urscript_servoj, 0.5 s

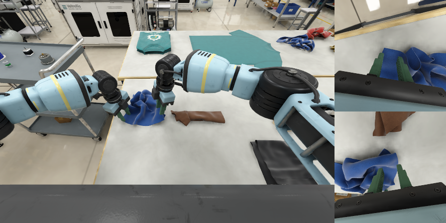R joints 104 6 -95 67 -85 76 126, 536 32 901, -8 17 -98, -92 -40 0, 32. L joints 97 38 -93 83 86 -73 -69, 540 206 839, -3 -13 -99, 91 -42 3, 32. Torso joints 452. Base. Head 0 52. Camera 161 0 1360, 62 0 -79, 0 -100 0
servoj([1.8211, 0.1046, -1.6543, 1.1662, -1.4837, 1.3229, 2.2045]) # right
rq_move(181) # right
servoj([1.6850, 0.6562, -1.6146, 1.4539, 1.5043, -1.2820, -1.2114]) # left
rq_move(180) # left
set_torso([0.452])
set_base([0.000, 0.000, 0.0000])
set_head([0.0003, 0.9080])

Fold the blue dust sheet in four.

servoj([1.6831, 0.6507, -1.6137, 1.4448, 1.5049, -1.2819, -1.2134]) # left
rq_move(190) # left
set_head([-0.0009, 0.9071])
